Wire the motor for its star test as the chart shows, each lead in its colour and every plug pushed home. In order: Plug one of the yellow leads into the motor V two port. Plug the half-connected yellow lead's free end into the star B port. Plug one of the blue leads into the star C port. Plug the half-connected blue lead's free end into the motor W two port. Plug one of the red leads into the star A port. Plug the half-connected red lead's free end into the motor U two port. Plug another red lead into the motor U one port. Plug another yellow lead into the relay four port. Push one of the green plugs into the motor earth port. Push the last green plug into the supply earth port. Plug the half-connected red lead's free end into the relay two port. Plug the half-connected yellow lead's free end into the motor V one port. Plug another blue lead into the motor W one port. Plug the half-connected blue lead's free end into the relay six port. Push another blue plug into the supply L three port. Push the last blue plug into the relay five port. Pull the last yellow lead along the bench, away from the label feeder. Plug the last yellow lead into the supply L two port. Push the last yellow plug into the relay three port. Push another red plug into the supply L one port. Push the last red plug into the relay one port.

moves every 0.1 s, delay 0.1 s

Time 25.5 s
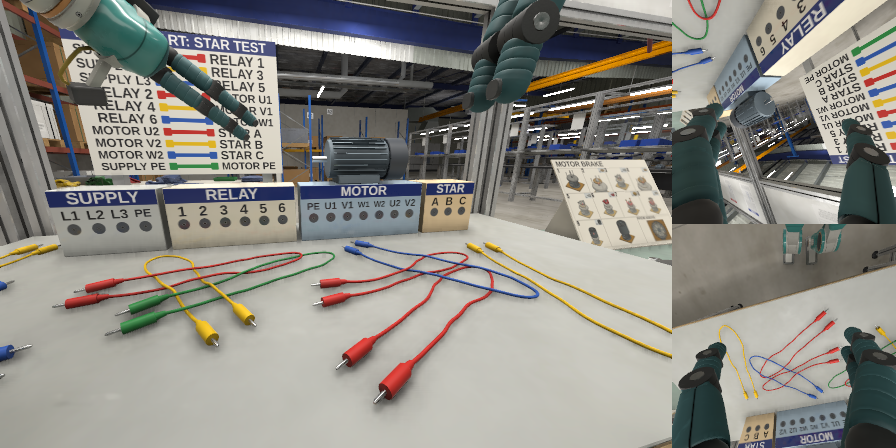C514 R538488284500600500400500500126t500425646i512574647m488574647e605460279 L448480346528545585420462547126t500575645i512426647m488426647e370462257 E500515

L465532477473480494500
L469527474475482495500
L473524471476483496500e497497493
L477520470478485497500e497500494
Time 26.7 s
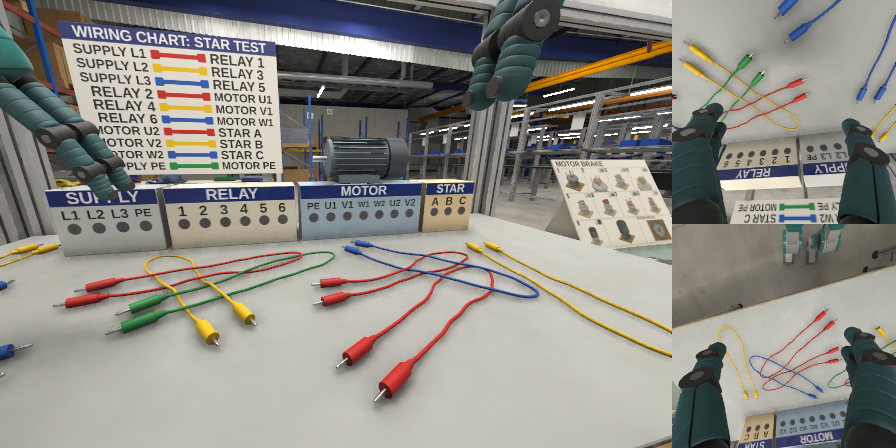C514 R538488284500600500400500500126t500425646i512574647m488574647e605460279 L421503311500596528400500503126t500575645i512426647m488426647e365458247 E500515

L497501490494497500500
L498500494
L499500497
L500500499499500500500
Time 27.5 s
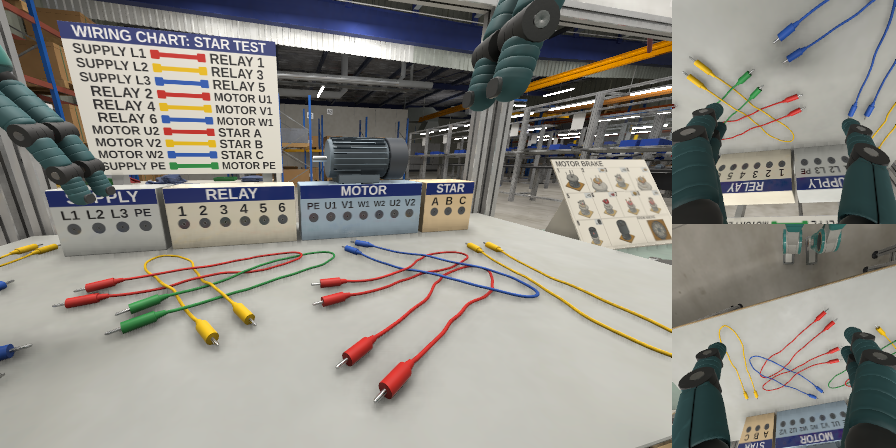C514 R538488284500600500400500500126t500425646i512574647m488574647e605460279 L420504307500598520400500500126t500575645i512426647m488426647e365458246 E500515

R535514521506500500500e536484463
R541516525507500500500t500510499i500489499m500489499e536488459
R544518526507500500500t500507500i500489500m500489500e532497460
R543517527507500501500t500506500i500489500m500489500e527503463
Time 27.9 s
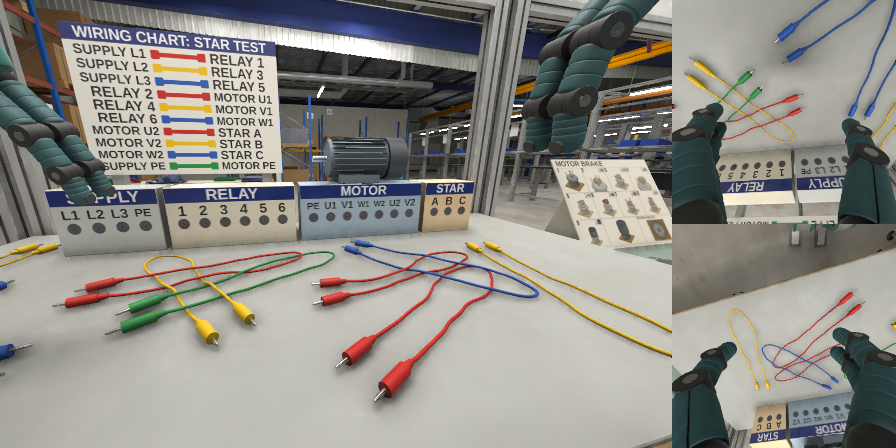C514 R553495294501600508400501500104t500438646i512559647m488559647e618455266 L420504307500598521400500500126t500575645i512426647m488426647e365458246 E500515

R544518527508500500500t500505500i500488500m500488500
R542517525508500500500t500506500i500489500m500489500
R534513520506500500500t500507500i500489500m500489500
R523509514504500499500t500508500i500488500m500488500
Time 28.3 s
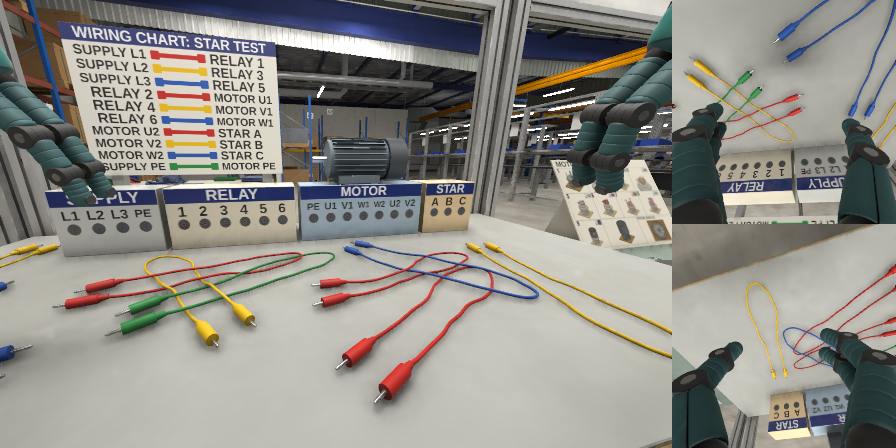C514 R571502305500598518400500500084t500445646i512546647m488546647e628456250 L420504307500598521400500500126t500575645i512426647m488426647e365458246 E500515

R511504508t500509500i500488500m500488500
R504501502501500500500t500509500i500488500m500488500
R500500500t500509500i500488500m500488500
Rt500509500i500488500m500488500
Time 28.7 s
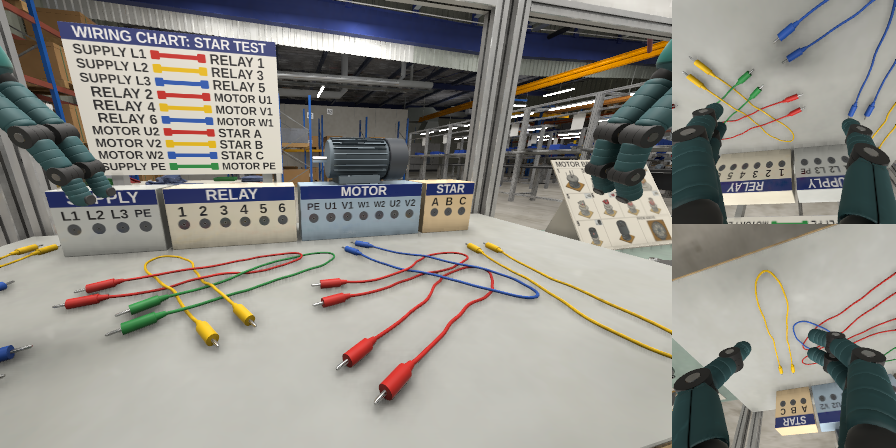C514 R575504308500598521400500499060t500455646i512533647m488533647e630456246 L420504307500598521400500500126t500575645i512426647m488426647e365458246 E500515

Rt500511500i500488500m500488500
Rt500512500i500494500m500494500
Rt500512500i500495500m500495500
Rt500513500
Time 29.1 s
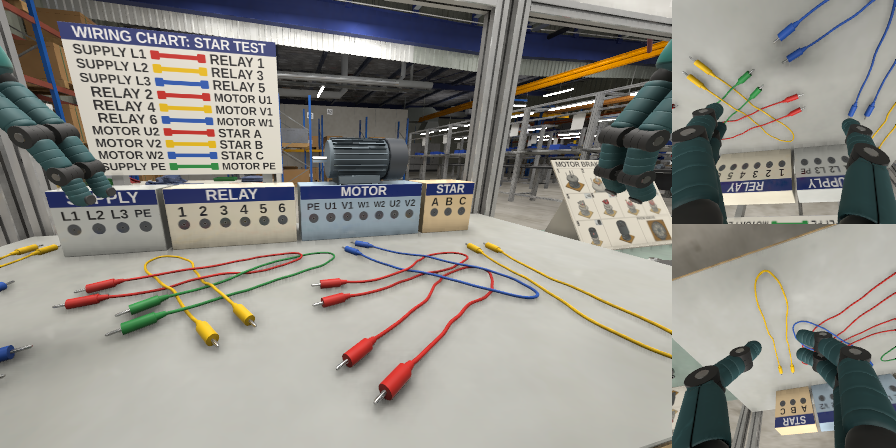C514 R575504308500598521400500499036t500468646i512521647m488521647e630456246 L420504307500598521400500500126t500575645i512426647m488426647e365458246 E500515

Rt500503499i500496499m500496499
Rt500509497i500491497m500491497
R501503501t500502500i500499500m500499500
R505512506497502500500t500509498i500496499m500496499
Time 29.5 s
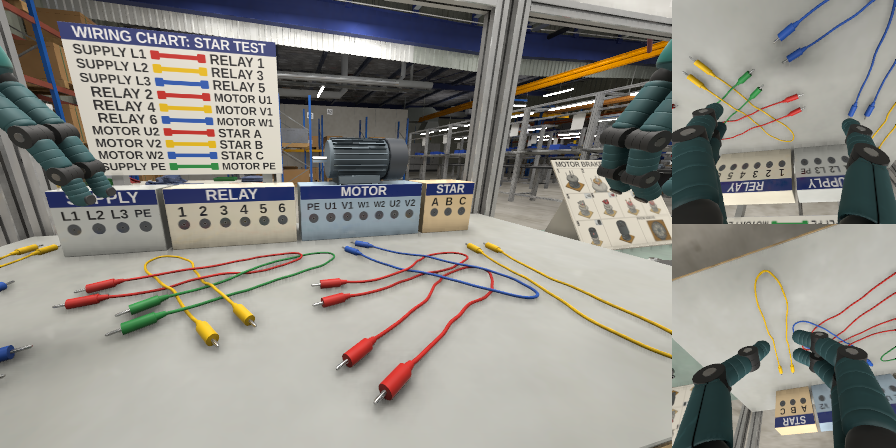C514 R575504308500598521400500499021t500477644i512515645m488515645e630456246 L420504307500598521400500500126t500575645i512426647m488426647e365458246 E500515

R510522511495503500500t500498501i500504501m500504501
R514532516493504500500t500501501
R515537519492505500500
R516540520491505500500
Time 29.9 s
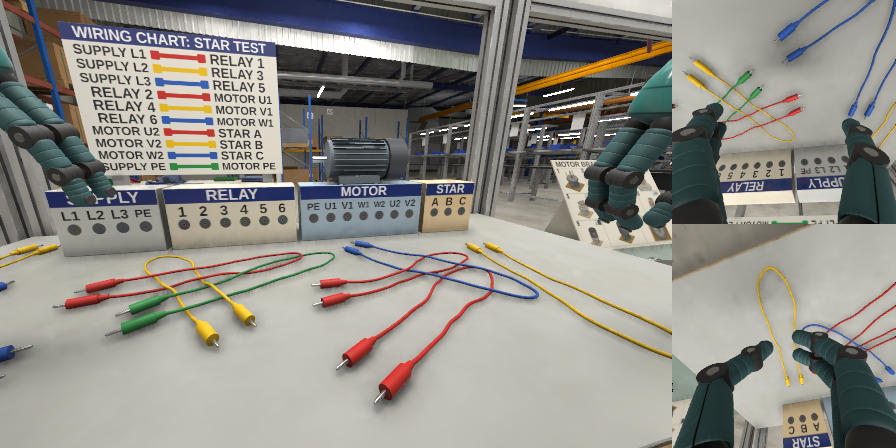C514 R579515313500599512400500504021t500479645i512518646m488518646e629460250 L420504307500598521400500500126t500575645i512426647m488426647e365458246 E500515

R516537518492504500500
R513529514493503500500
R508519509496502500500
R503509504
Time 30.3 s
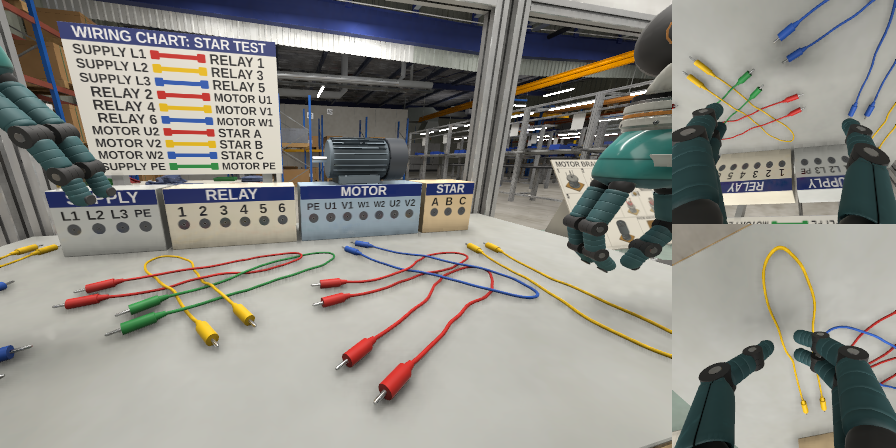C514 R585528319500600500400500510021t500480646i512518646m488518646e626469257 L420504307500598521400500500126t500575645i512426647m488426647e365458246 E500515

hold
hold
hold
B505498505
B517492517
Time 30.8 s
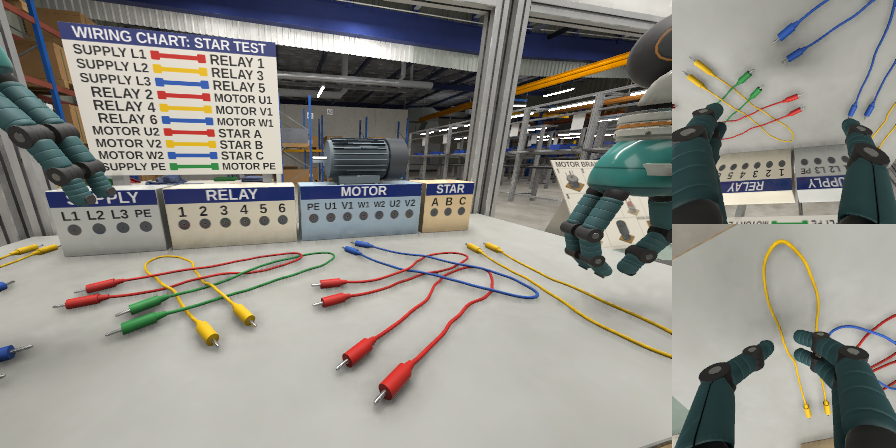C514 R586530320500600500401500510021t500480646i512518646m488518646e625470257 L420504307500598521400500500126t500575645i512426647m488426647e365458246 E500515

B532486532
B544481543
B550479548
B549479547
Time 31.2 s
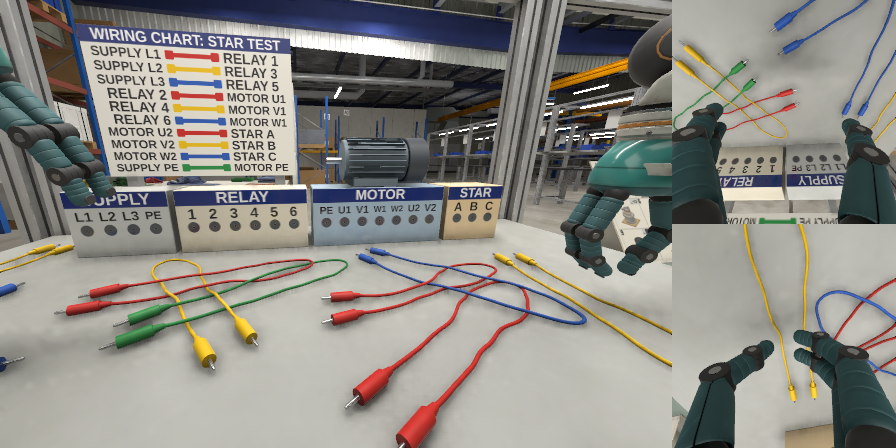C514 R586530320500600501401500510021t500480646i512518646m488518646e625470258 L420504307500598521400500500126t500575645i512426647m488426647e365458246 E500515

B541483540
R499498498 B529488529
B514494514
hold
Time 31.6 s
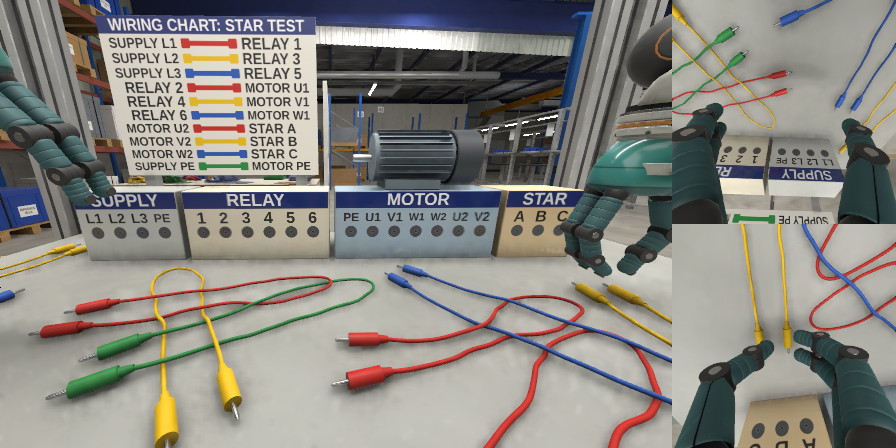C515 R585530320500600500401500510021t500480646i512518646m488518646e625470257 L420504307500598520400500500126t500575645i512426647m488426647e365458245 E500515

hold
hold
hold
L500501502
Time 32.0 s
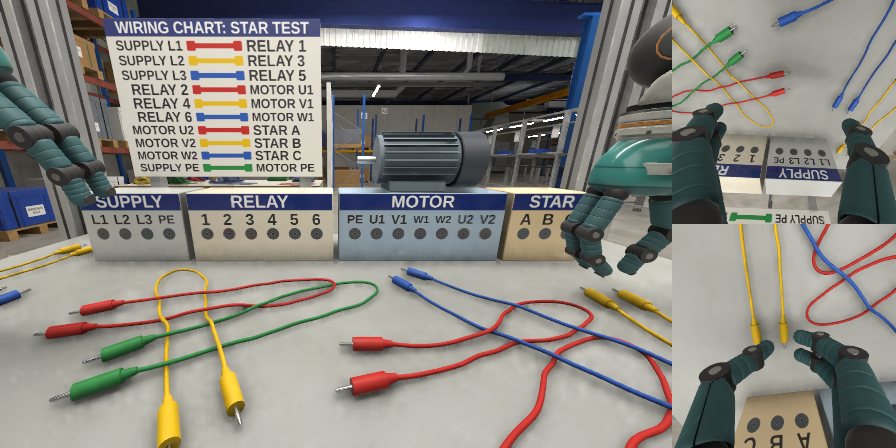C514 R586530320500600500401500510021t500480646i512518646m488518646e626470258 L420504307500598521400500500126t500575645i512426647m488426647e365458246 E500515

hold
hold
hold
hold
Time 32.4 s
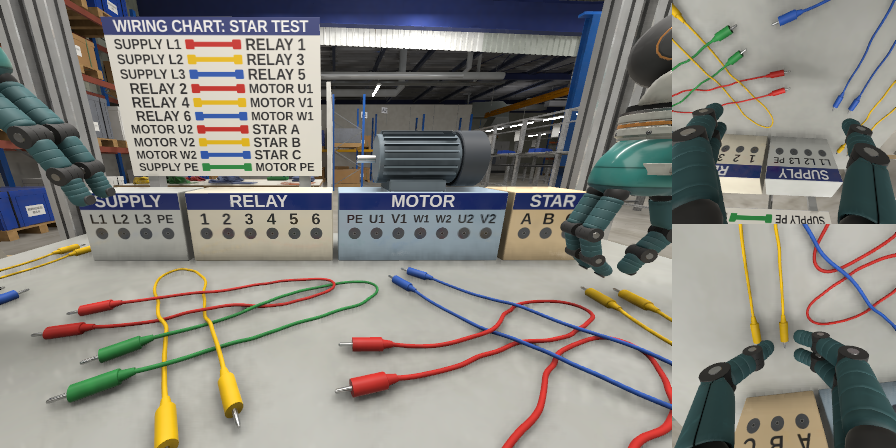C514 R586530320500600500401500510021t500480646i512518646m488518646e625470257 L420504307500598521400500500126t500575645i512426647m488426647e365458246 E500515

R500506500
R500511499
R500515498
R500516499
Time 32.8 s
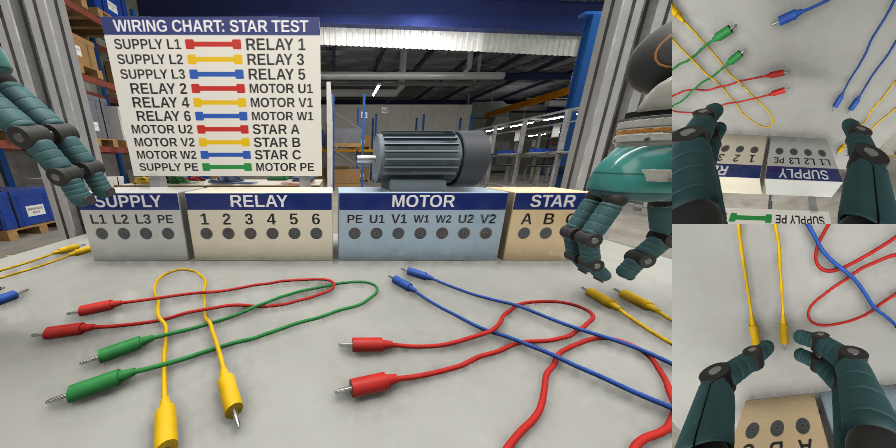C514 R586532320500600500401500510021t500480646i512518646m488518646e626471257 L420504307500598521400500500126t500575645i512426647m488426647e365458246 E500515

R500517499
R500517500
R500513500
R500508500
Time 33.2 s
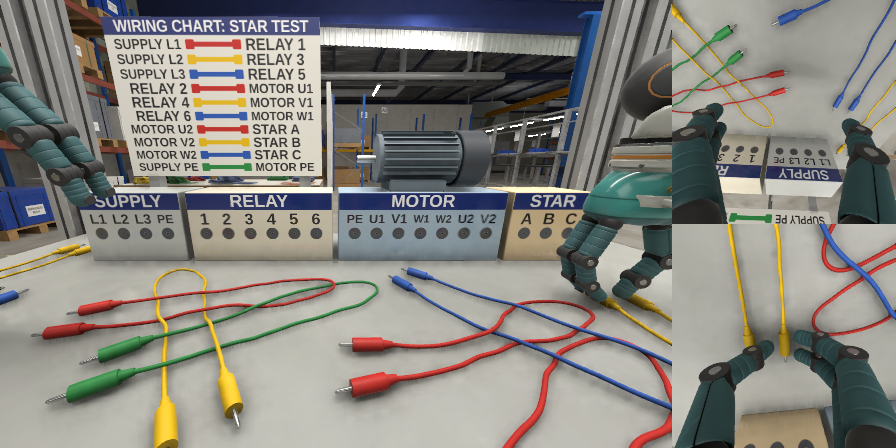C514 R586539319500600500401500510021t500480646i512518646m488518646e625474257 L420504307500598521400500500126t500575645i512426647m488426647e365458246 E500515

R500503500
Rt500499500
hold
hold
Rt500503501i500497501m500497501
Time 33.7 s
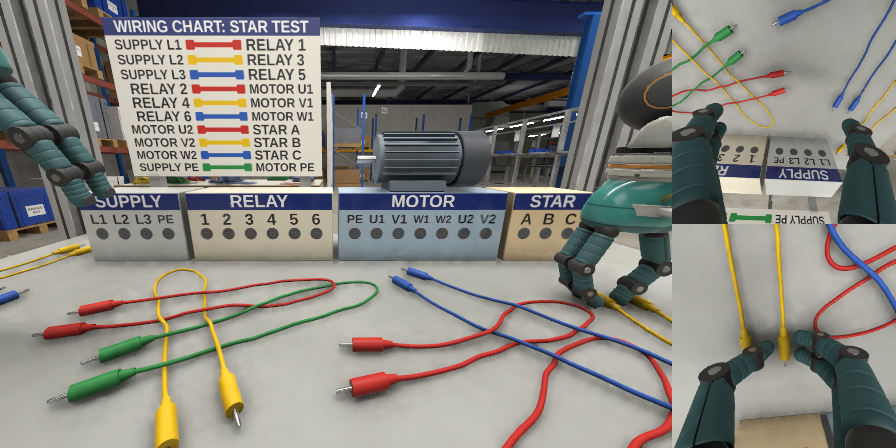C514 R586541320500600500401500510021t500480645i512518646m488518646e625474257 L420504307500598521400500500126t500575645i512426647m488426647e365458246 E500515

Rt500504501m500496501
Ri500496500m500496500
Rt500506500i500495500m500494500
Rt500507500i500495500m500494500
Ri500495500
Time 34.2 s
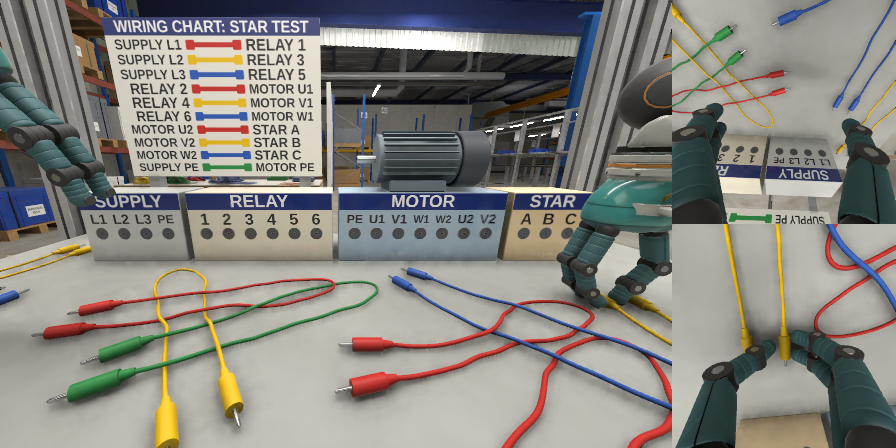C514 R586540320501600500401501510015t500483646i512515646m488515647e625474258 L420504307500598521400500500126t500575645i512426647m488426647e365458246 E500515

Rt500506500i500495500m500494500
Rt500504498i500498499m500497499
Rt500508496i500496498m500495497
Rt500512494i500493496m500492496
